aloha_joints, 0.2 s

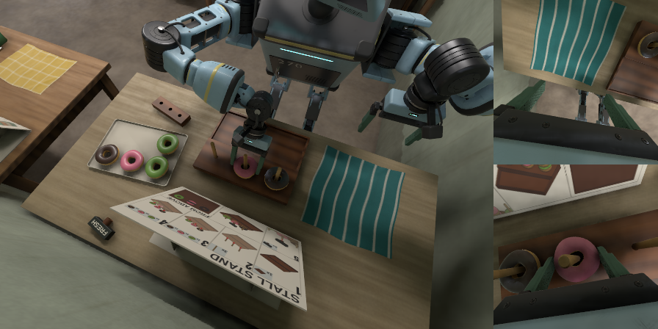R joints 136 26 -106 116 65 -78 98, 534 -78 848, 50 -2 -87, -6 -100 -1, 80. L joints 145 57 -78 119 -64 109 -112, 402 261 1025, 0 0 -100, 0 -100 0, 110. Torso joints 305. Base. Camera 821 25 1509, -40 -14 -91, -34 94 0
[2.522, 0.996, -1.355, 2.083, -1.121, 1.911, -1.955, 1.00, 2.377, 0.449, -1.846, 2.017, 1.139, -1.363, 1.711, 0.72, 0.305, 0.000, 0.000, 0.000]

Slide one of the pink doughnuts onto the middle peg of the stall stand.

[2.522, 0.996, -1.355, 2.083, -1.121, 1.911, -1.955, 1.00, 2.377, 0.449, -1.845, 2.017, 1.140, -1.363, 1.710, 0.85, 0.305, 0.000, 0.000, 0.000]
